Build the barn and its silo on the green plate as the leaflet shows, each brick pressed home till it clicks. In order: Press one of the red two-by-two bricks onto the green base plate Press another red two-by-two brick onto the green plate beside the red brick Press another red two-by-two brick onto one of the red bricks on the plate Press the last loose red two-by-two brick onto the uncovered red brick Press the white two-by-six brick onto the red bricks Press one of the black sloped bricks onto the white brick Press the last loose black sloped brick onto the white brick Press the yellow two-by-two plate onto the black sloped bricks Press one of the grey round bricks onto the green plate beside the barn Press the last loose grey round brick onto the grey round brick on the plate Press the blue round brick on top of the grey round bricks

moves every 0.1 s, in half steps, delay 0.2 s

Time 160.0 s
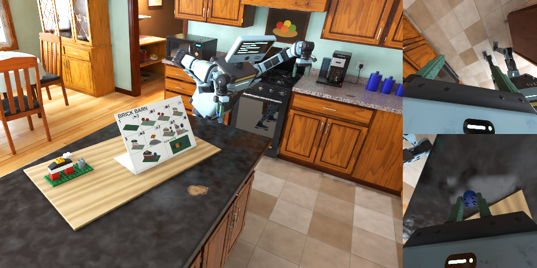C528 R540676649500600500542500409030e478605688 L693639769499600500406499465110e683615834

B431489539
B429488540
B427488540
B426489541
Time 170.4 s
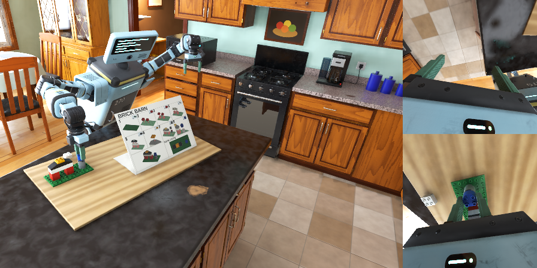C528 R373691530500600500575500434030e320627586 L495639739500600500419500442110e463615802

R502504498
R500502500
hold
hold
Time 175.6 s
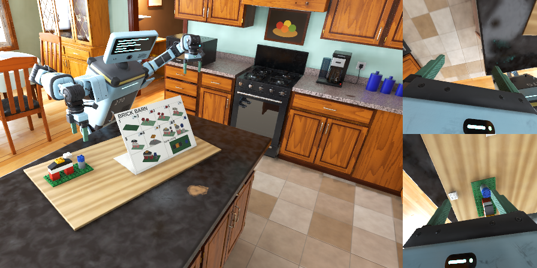C528 R368671547500600500575500434100e310616595 L495640739499600500419500442110e463615802

R491474531
R497488512
hold
R502500500500500500500
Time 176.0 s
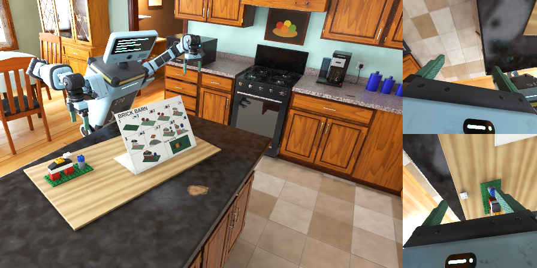C528 R366662556500600500575500434110e304611602 L495639739500600500419500442110e463615802

hold
hold
hold
hold
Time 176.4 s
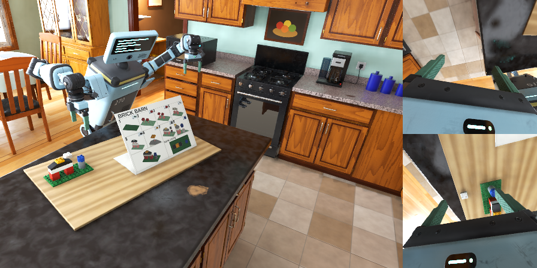C528 R366662557500600500575500434110e304611602 L495639739500600500419500442110e463615802

hold
hold
hold
hold
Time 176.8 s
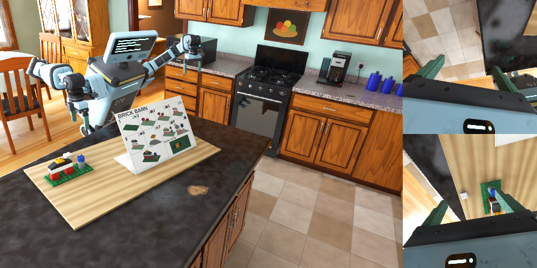C528 R366662556500600500575500434110e304611602 L495639739500600500419500442110e463614802

hold
hold
hold
hold
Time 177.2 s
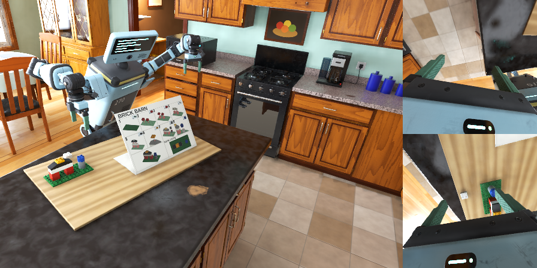C528 R366662556500600500575500434110e304611602 L495639739500600500419500442110e463614802

done
